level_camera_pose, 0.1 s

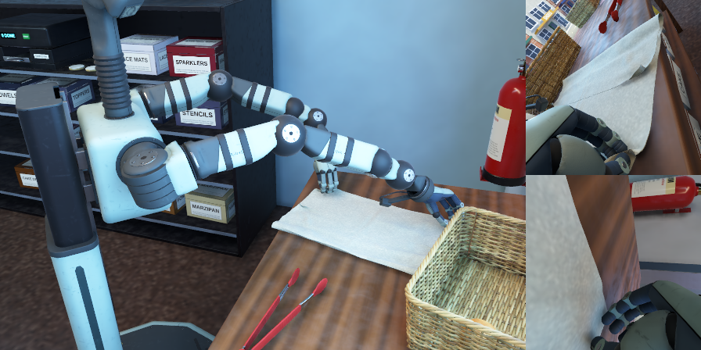R 443 660 984, 44 80 -40, 72 -5 70, 15, tips 13 29 103, 17 56 105, 3 57 105, -11 54 102. L 150 663 1187, 3 100 -6, -23 6 97, 1, tips 14 -37 100, 18 -49 103, 4 -53 103, -11 -54 102. Camera 673, -2 46 89, 100 4 0
R611665496544580460572495570015t500500500i500500500m500500500r500500500 L537666547503600494477506597001t500500500i500500500m500500500r500500500

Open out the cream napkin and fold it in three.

R610665495544580460572496570000t502520492i500486496m500493498r500498500 L538666546503600494477506597000t500493498i500506498m500504499r500504500
